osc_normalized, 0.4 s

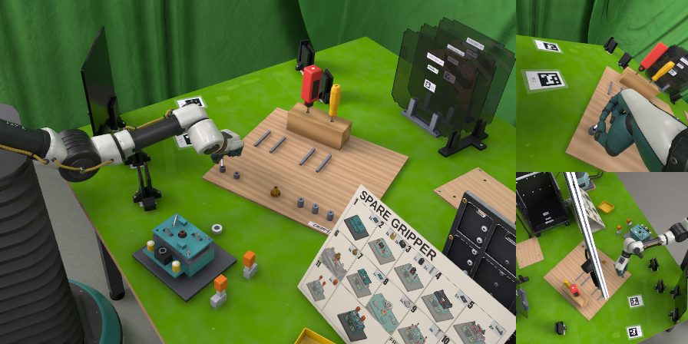R 654 -54 56, 4 20 -98, 84 53 14, 0, tips 18 38 106, 19 52 107, 7 44 65, -10 42 58, -21 41 53. Base. Camera 187 -1209 1088, 34 67 -66, 90 -43 3

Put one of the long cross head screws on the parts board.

[0.002, -0.005, -0.038, 0.000, 0.000, 0.000, 1.00, 0.000, 0.000, 0.000, 0.000, 0.000, 0.000, 0.000, 0.000, 0.000, 0.000, 0.000, 0.000, 0.000, 0.000, 0.000, 0.000, 0.000, 0.000]
